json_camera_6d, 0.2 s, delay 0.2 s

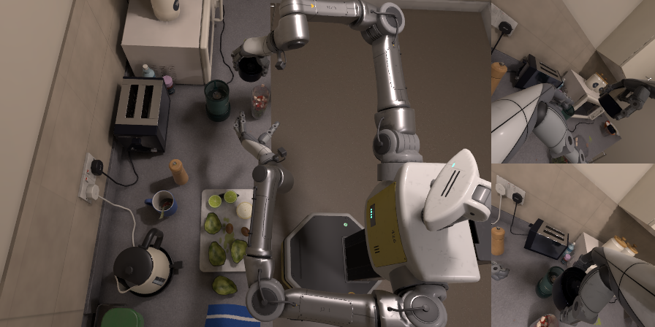R 17 -311 1138, -5 35 93, -94 -34 8, 73, tips 11 7 134, 26 95 136, 6 98 135, -11 46 60. L 45 -146 1145, 25 -81 54, 97 21 -13, 104, tips 9 10 133, 25 -111 135, 6 -113 135, -11 -113 131. Camera 2219, 4 -35 -94
{"right": {"position": [0.017, -0.311, 1.138], "rotation": [-0.348, 0.871, -0.346, -0.936, -0.342, 0.080], "gripper": 0.073, "thumb": [0.011, 0.007, 0.134], "index": [0.026, 0.095, 0.136], "middle": [0.006, 0.098, 0.135], "ring": [-0.011, 0.046, 0.060]}, "left": {"position": [0.045, -0.146, 1.145], "rotation": [0.010, -0.551, -0.834, 0.969, 0.211, -0.128], "gripper": 0.104, "thumb": [0.009, 0.010, 0.133], "index": [0.025, -0.111, 0.135], "middle": [0.006, -0.113, 0.135], "ring": [-0.011, -0.113, 0.131]}}

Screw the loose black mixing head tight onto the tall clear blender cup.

{"right": {"position": [0.047, -0.331, 1.134], "rotation": [-0.302, 0.885, -0.355, -0.952, -0.296, 0.071], "gripper": 0.058, "thumb": [0.011, 0.044, 0.128], "index": [0.024, 0.076, 0.135], "middle": [0.007, 0.077, 0.132], "ring": [-0.011, 0.046, 0.060]}, "left": {"position": [0.040, -0.191, 1.172], "rotation": [0.045, -0.520, -0.853, 0.961, 0.255, -0.104], "gripper": 0.104, "thumb": [0.009, 0.010, 0.133], "index": [0.025, -0.112, 0.135], "middle": [0.006, -0.112, 0.136], "ring": [-0.011, -0.112, 0.131]}}
